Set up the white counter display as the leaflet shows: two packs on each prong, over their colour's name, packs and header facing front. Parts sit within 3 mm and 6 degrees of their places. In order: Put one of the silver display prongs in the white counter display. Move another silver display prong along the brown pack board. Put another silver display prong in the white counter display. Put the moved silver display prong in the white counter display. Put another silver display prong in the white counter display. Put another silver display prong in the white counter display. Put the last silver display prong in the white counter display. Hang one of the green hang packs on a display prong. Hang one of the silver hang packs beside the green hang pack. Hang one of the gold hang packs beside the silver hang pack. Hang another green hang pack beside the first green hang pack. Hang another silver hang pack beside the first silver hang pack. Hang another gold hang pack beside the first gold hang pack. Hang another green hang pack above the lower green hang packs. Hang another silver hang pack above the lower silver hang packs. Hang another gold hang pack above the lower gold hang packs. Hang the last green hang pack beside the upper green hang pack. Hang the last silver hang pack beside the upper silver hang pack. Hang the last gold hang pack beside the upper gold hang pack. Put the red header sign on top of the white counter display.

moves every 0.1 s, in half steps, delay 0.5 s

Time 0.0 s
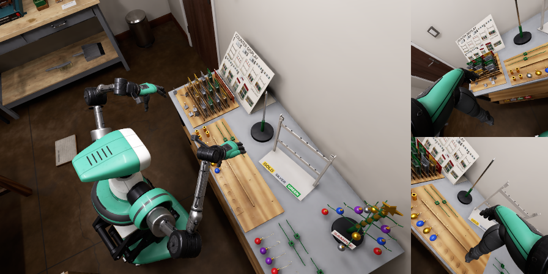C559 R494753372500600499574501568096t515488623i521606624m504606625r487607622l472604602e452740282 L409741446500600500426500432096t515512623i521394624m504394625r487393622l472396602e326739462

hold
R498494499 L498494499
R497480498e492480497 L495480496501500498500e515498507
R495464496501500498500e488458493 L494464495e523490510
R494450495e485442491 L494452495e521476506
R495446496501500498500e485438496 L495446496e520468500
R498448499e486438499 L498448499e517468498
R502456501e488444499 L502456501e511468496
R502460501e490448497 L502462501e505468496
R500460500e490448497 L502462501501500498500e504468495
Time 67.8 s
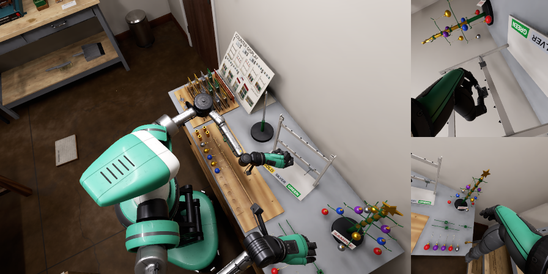C559 R537718276500600500599500512096t515488623i521606624m504606625r487607622l472604602e443694231 L566782383571528565432506573010t516471607i517436609m506455563r490457556l478458551e468744437

L531500495507510504500
L538498497507510504500
L528498504504508504500
L514498506
L504498504
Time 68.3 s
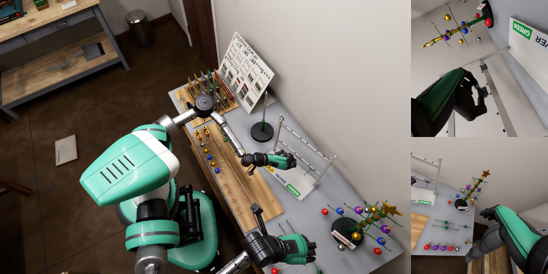C559 R537718276500600500599501512096t515488623i521606624m504606625r487607622l472604602e443695231 L568783383572528563433505574010t517471607i518437608m506455563r490457556l478458551e468744436

hold
hold
L500500500
hold
hold
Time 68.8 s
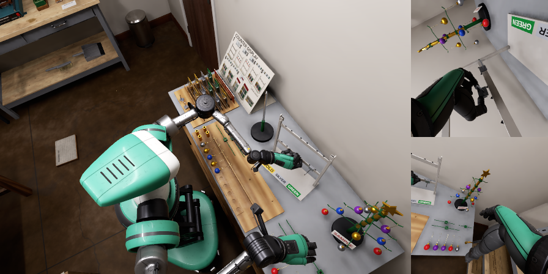C559 R537718276500600500599501512096t515488623i521606624m504606625r487607622l472604602e443695231 L574783383575528560438500578010t517471607i518437608m506455563r490457556l478458551e469743435

L500500500501500501500
L503500503497496508500
L507500504490492515500
L508502506490494515500
L508504506494498508500
L505504506497500503500
L504506504
L505504506
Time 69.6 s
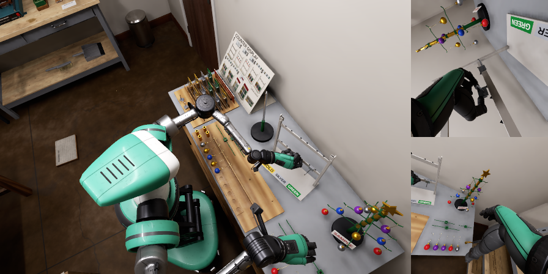C559 R537718276499600500599501512096t515488623i521606624m504606625r487607622l472604602e443695231 L574783383573532561436499577010t517471607i518437608m506455563r490457556l478458551e470742434

L505502506
L504502504
L501506501
L500510500503500497500
L499512499507500493500
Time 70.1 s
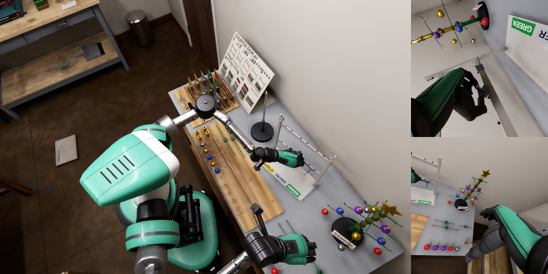C559 R537718276499600500599501512096t515488623i521606624m504606625r487607622l472604602e443695231 L576785385569539561435499576010t517471607i518437608m506455563r490457556l478458551e470742433

L496514498509500489500e503508494
L494516497510500488500
L501500501498500504500
hold
hold
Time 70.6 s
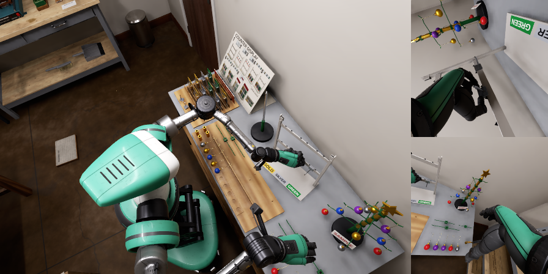C559 R537718276500600500599501512096t515488623i521606624m504606625r487607622l472604602e443695231 L577786385570537561435498576010t517471607i518437608m506455563r490457556l478458551e470744433

L500500500
hold
hold
Lt501493496i502509496
hold
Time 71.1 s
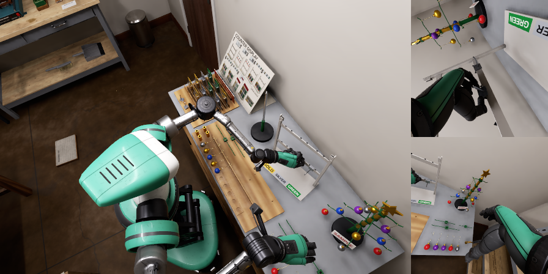C559 R537718276499600500599501512096t515488623i521606624m504606625r487607622l472604602e443695231 L577786385571534562434499576010t517471607i518437608m506455563r490457556l478458551e470743433

Lt501492496
Lt500491496i502510495
Lt500491495
hold
L500502500500500497500i501511495
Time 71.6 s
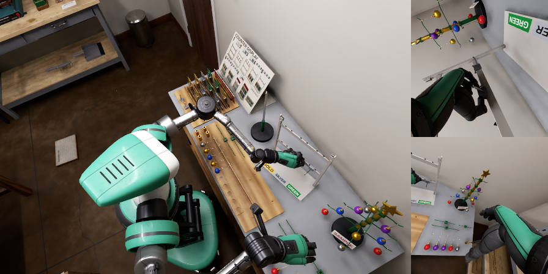C559 R537718276500600500599500512096t515488623i521606624m504606625r487607622l472604602e443694231 L577786385571534562435498576010t518471607i518437608m506455563r490457556l478458551e470743433

L499502499505502490500
L497504497509502483500
L497504497512502481500t500492496i502509495
L497506497512502483500t500491496i502510495
L496510498510502488500i502511495
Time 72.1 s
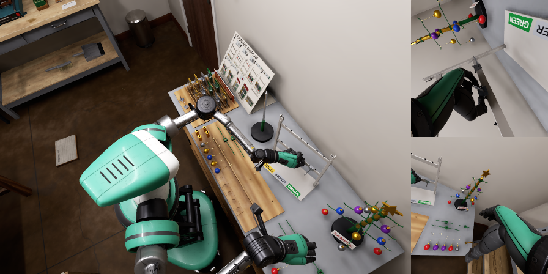C559 R537718276500600500599500512096t515488623i521606624m504606625r487607622l472604602e443694231 L577786385571534562435499576010t518471607i518437608m506455563r490457556l478458551e470743433

L497510500509502489500t500492496i502509495
L499512499507500493500
L499508499504500496500
L499504499
hold
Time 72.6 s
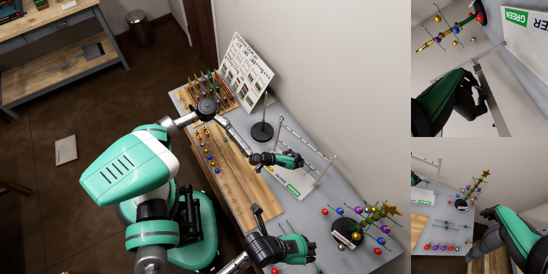C559 R537718276499600500599501512096t515488623i521606624m504606625r487607622l472604602e443694231 L576787385576518563436501577010t518471607i518437608m506455563r490457556l478458551e470748432

hold
Li501509496
Lt500496498i500504498
Lt500501500i501500500
Li500499500
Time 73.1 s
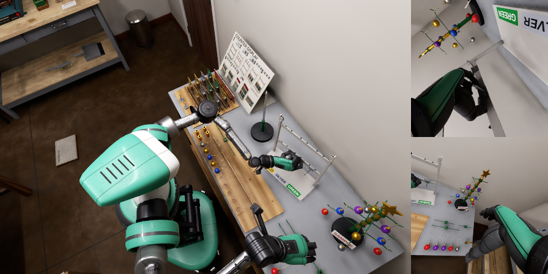C559 R537718276500600500599501512096t515488623i521606624m504606625r487607622l472604602e443694231 L576789384577512563437501577010t518471607i519437608m506455563r490457556l478458551e470750432

Lt500502500i500498500
Lt500504500i499495500m500501502r500501501l500501501
Lt499504500i499494500m500501506r500503503l500500503
Lm500502507r500502506l500501504
Li499498499m500501507l501502506
L496500498m500500506r500500503
L493498496r500500502l500500502
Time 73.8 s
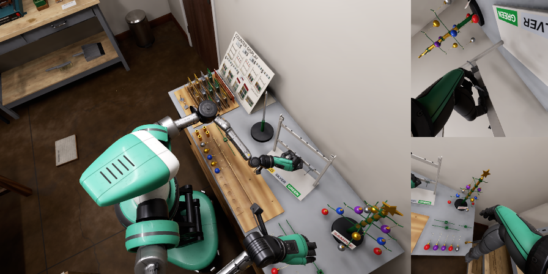C559 R537718276499600500599501512096t515488623i521606624m504606625r487607622l472604602e443694231 L576789384577512563437501577013t518473607i518434608m506455563r490458556l478458551e470750432

L486498488r500500502l500500502
L479496484r500500502
L482496487r500500502
Lr500500502
L499500499l501501501
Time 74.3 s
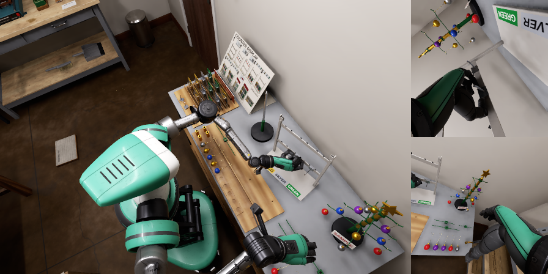C559 R537718276499600500599501512096t515488623i521606624m504606625r487607622l472604602e443694231 L576789384577512563437501577017t517476607i517430607m506457573r490460562l478460557e470750432

hold
hold
L499498499
L492498494
L485496487
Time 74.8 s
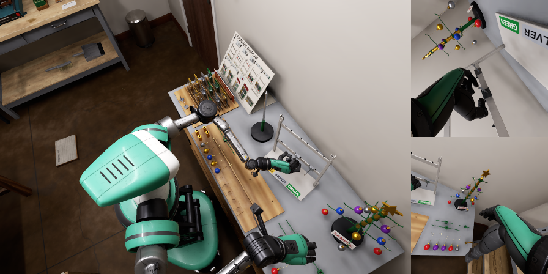C559 R537718276499600500599501512096t515488623i521606624m504606625r487607622l472604602e443694231 L572788381577512563437501577018t517476607i517430607m506457574r490460566l479461560e470750432

L477494481496498504500
L473492474490496507500
L474490469483494511500
L478492468477492516500
L487494474474490519500
L492496480471488519500
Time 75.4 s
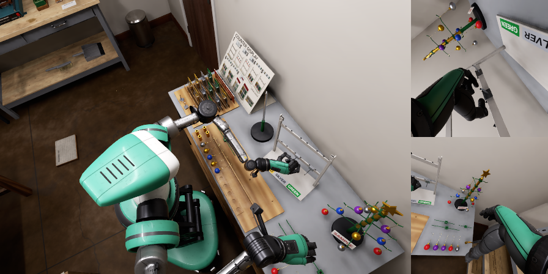C559 R537718276499600500599501512096t515488623i521606624m504606625r487607622l472604602e443694231 L569788379576514563436502577018t517476607i517430607m506457574r490460566l479461560e470750432

L496498487471488519500e506492492
L499498493474492519500
L500496497477492516500
L499500501478492515500
L496500504475492515500
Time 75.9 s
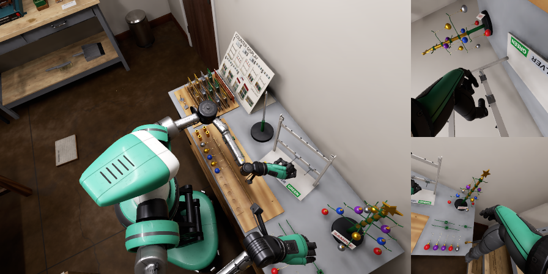C559 R537718276499600500599501512096t515488623i521606624m504606625r487607622l472604602e443694231 L564787372567538563429508570018t517476607i517430607m506457574r490460566l479461560e471750430

L493498510473490518500
L488498517471490519500
L486496524470490520500
L480496535470490520500
L473496544471490522500
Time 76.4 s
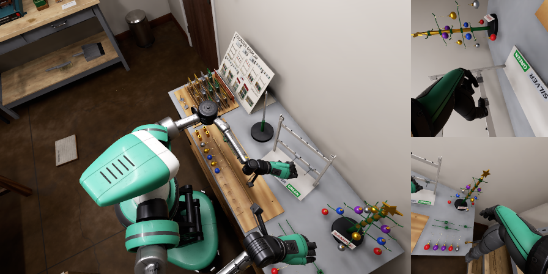C559 R537718276499600500599501512096t515488623i521606624m504606625r487607622l472604602e443694231 L563788371556560558423511563018t517476607i517430607m506457574r490460566l479461560e471749430

L466496557471490522500e460492551
L461496569470490520500e450492558
L453496582470488520500e437494564
L446498592471490522500e426496564
L443496597474492519500e417494561
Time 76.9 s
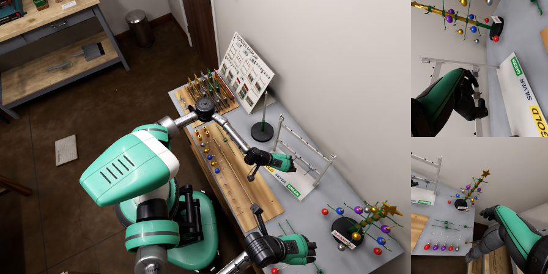C559 R537718276499600500599501512096t515488623i521606624m504606625r487607622l472604602e443695231 L559789377537583542415512552018t517476607i517430607m506457574r490460566l479461560e466749438

L442496599477492516500e416488554
L440498597478492515500
L442496596483492514500
L442496596484494512500
L439498596485496511500
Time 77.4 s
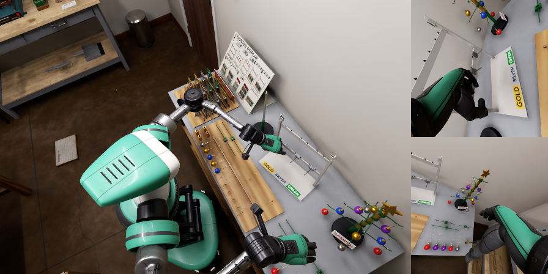C559 R537718276500600500599500512096t515488623i521606624m504606625r487607622l472604602e443694231 L544788400516597518409507540018t517476607i517430607m506457574r490460566l479461560e448747455

L437498597487496509500
L439498596490496510500
L438498594493498507500
L436500593496498504500
L435498591
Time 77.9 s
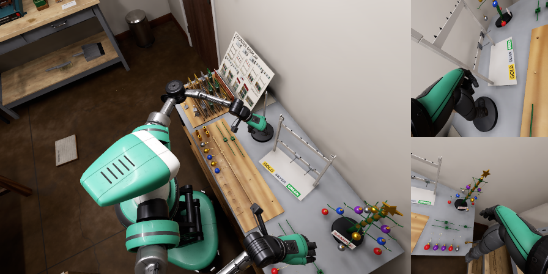C559 R537718276499600500599501512096t515488623i521606624m504606625r487607622l472604602e443695231 L529788423505600503406503534018t517476607i517430607m506457574r490460566l479461560e425744465

L433498590
L432498588
L431498587
L428500584
L425500581e454496489
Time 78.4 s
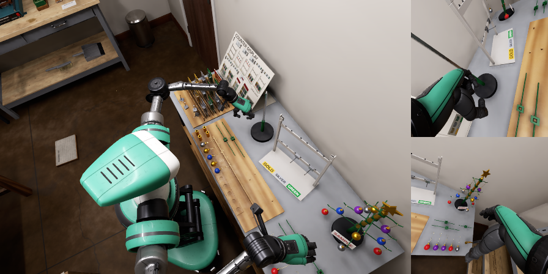C559 R537718276499600500599501512096t515488623i521606624m504606625r487607622l472604602e443695231 L512787448500600496405501531018t517476607i517430607m506457574r490460566l479461560e404740467

L422502578
L418502574
L413504571
L410504565
L408506559
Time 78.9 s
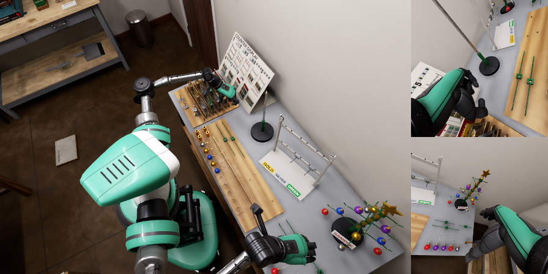C559 R537718276499600500599501512096t515488623i521606624m504606625r487607622l472604602e443695231 L493787472499600496405501531018t517476607i517430607m506457574r490460566l479461560e388736464

L405510554
L402514551
L401518546
L401526543
L410530538
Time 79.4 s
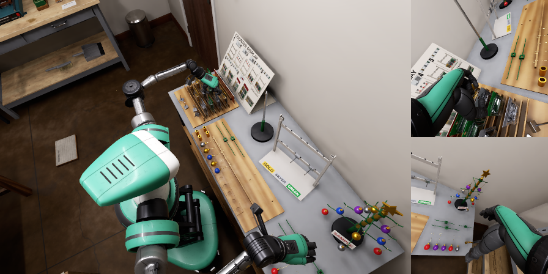C559 R537718276499600500599501512096t515488623i521606624m504606625r487607622l472604602e443695231 L470788492499600496405501531018t517476607i517430607m506457574r490460566l479461560e376735459

L445518524
L483506508
L500500500
L501500499
L494504503
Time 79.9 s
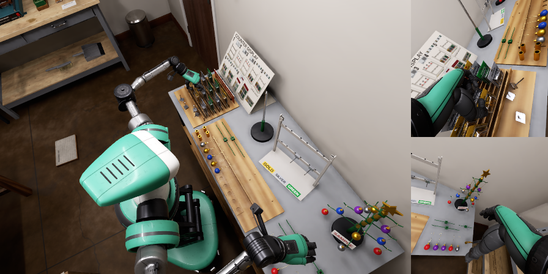C559 R537718276499600500599501512096t515488623i521606624m504606625r487607622l472604602e443695231 L443793505499600496405500531018t517476607i517430607m506457574r490460566l479461560e367736454

L464524517
L434548532
L427562536
L438568531
L458562520500500500500
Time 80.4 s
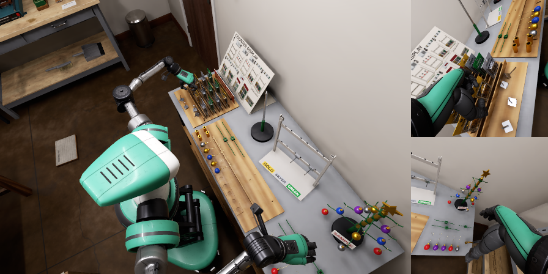C559 R537718276499600500599501512096t515488623i521606624m504606625r487607622l472604602e443695231 L438795507499600496405500531018t517476607i517430607m506457574r490460566l479461560e367736454

L476552512
L489538505
L496524501
L499510499
hold
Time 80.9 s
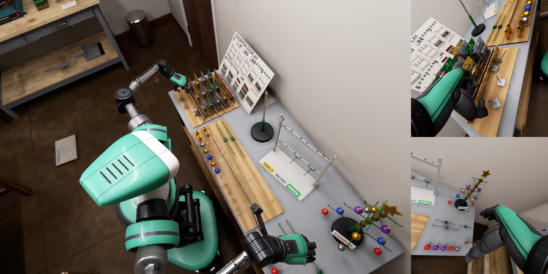C559 R537718276500600500599500512096t515488623i521606624m504606625r487607622l472604602e443695231 L422811515499600495405500531018t517476607i517430607m506457574r490460566l479461560e368742455

L500500500
hold
hold
hold
L499510499
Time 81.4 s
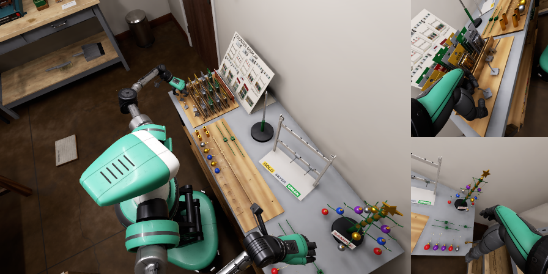C559 R537718276500600500599501512096t515488623i521606624m504606625r487607622l472604602e443695231 L420817516498600496405500531018t517476607i517430607m506457574r490460566l479461560e369744456

L500520497
L503524497
L503522497
L501518499
L500512500
L499508499
hold
